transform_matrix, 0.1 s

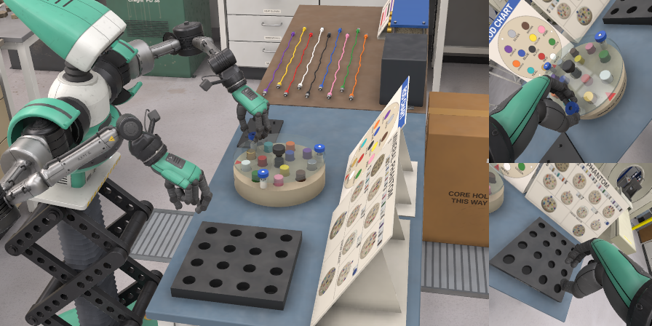R 433 -342 181, 0 0 -100, 100 1 0, 31, tips 15 24 124, 23 70 125, 6 70 125, -10 40 66, -22 39 59. L 478 133 96, -1 1 -100, -92 40 2, 20, tips 16 -30 124, 24 -64 126, 6 -66 125, -10 -40 61, -21 -40 55. Base. Camera 849 -1539 1039, -20 83 -52, 98 20 -5
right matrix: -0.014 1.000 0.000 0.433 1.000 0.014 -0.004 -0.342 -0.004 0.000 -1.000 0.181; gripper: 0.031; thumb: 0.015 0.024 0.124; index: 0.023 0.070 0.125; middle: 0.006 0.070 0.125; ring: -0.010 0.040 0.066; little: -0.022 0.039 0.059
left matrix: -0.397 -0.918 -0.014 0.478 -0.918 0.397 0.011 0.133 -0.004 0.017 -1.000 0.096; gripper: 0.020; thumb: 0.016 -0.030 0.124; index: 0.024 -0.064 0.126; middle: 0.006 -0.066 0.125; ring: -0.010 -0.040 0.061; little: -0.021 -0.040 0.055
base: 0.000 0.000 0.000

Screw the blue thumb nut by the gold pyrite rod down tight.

right gripper: 0.030; index: 0.023 0.069 0.125
left matrix: -0.787 -0.617 -0.001 0.479 -0.617 0.787 0.006 0.134 -0.002 0.005 -1.000 0.097; gripper: 0.005; thumb: 0.016 -0.049 0.118; index: 0.023 -0.052 0.123; middle: 0.006 -0.056 0.122; ring: -0.010 -0.041 0.058; little: -0.021 -0.040 0.054
